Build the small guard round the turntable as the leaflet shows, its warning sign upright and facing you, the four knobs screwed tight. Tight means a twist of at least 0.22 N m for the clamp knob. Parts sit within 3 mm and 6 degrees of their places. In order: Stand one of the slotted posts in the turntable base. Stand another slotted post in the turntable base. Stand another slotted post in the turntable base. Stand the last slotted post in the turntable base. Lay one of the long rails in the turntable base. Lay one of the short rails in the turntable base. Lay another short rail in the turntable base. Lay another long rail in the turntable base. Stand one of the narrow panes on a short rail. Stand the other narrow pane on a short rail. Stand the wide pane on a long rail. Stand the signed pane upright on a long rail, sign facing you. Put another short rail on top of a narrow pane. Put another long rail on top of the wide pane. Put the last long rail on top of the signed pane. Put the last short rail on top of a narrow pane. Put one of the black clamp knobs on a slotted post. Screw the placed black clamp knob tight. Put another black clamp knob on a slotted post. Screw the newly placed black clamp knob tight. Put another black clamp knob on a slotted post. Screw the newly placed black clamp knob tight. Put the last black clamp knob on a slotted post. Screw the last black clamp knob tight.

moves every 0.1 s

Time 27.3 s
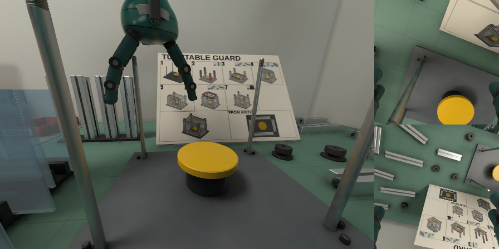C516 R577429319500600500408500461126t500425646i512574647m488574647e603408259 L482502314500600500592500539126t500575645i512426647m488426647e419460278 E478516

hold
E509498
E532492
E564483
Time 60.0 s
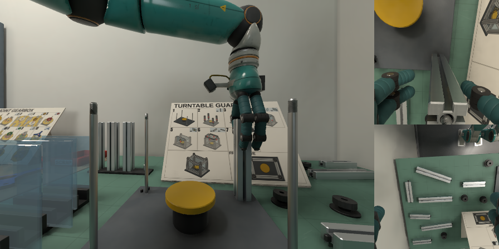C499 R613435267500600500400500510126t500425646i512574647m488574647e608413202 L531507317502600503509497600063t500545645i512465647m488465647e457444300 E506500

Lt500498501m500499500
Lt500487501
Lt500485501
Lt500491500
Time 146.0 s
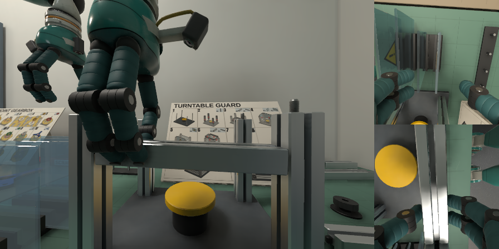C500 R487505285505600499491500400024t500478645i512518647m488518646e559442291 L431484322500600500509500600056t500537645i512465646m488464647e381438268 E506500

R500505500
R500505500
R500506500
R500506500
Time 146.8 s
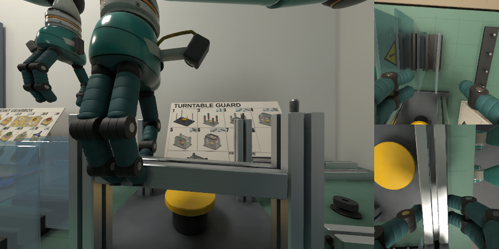C500 R487510285504600499491500400024t500478645i512518647m488518646e559444292 L431484322500600500509500600056t500537645i512465646m488464647e381438268 E506500

R500505500
R500506500
R500506500
R500505500
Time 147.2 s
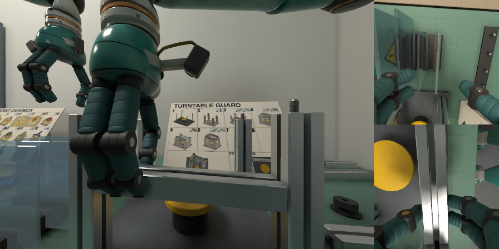C500 R487512285504600499491500400024t500478645i512518647m488518646e559446292 L431484322500600500509500600056t500537645i512465646m488464647e381438268 E506500

R500505500
R500505500
R500505500
R500506500
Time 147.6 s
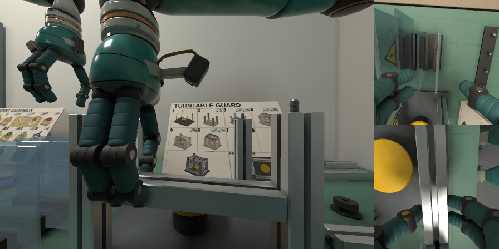C500 R487515285504600499491500400024t500478645i512518647m488518646e559447292 L431484322500600500509500600056t500537645i512465646m488464647e381438268 E506500

R500506500
R500505500
R500505500
R500505500
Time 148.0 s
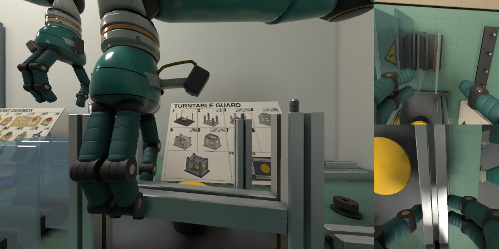C500 R487518285504600499491499400024t500478645i512518647m488518646e558448293 L431484322500600500509500600056t500537645i512465646m488464647e381438268 E506500

R500505500
R500506500
R500506500
R500505500
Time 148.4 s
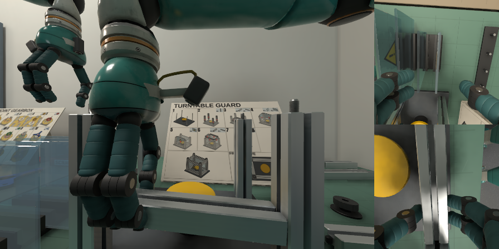C500 R487520285504600499491500400024t500478645i512518647m488518646e558450293 L431484322500600500509500600056t500537645i512465646m488464647e381438268 E506500

R500505500
R500505500
R500505500
R500505500
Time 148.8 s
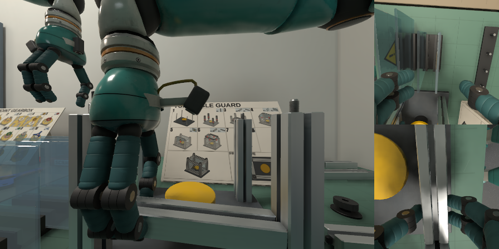C500 R487523285504600499491499400024t500478645i512518647m488518646e558451294 L431484322500600500509500600056t500537645i512465646m488464647e381438268 E506500

R500505500
R500505500
R500506500
R500506500
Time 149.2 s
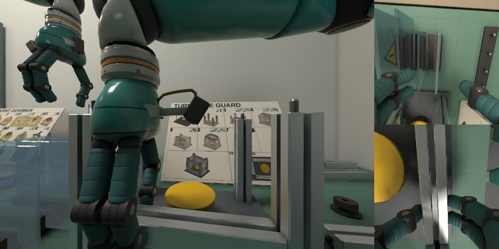C500 R487525285504600499491500400024t500478645i512518647m488518646e558453294 L431484322500600500509500600056t500537645i512465646m488464647e381438268 E506500

R500506500
R501506500
R501506500
R500505500
